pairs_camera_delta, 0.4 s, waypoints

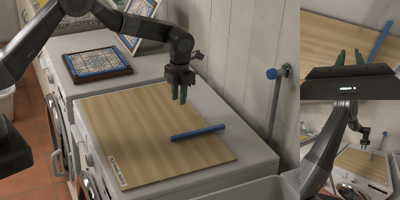R 103 -5 1567, 1 84 54, 64 40 -65, 30. Base. Camera 928, -1 -84 -54

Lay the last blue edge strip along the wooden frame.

position x=+56 y=+77 z=-79 rotation rx=+0.3 ry=+15.8 rz=+9.9
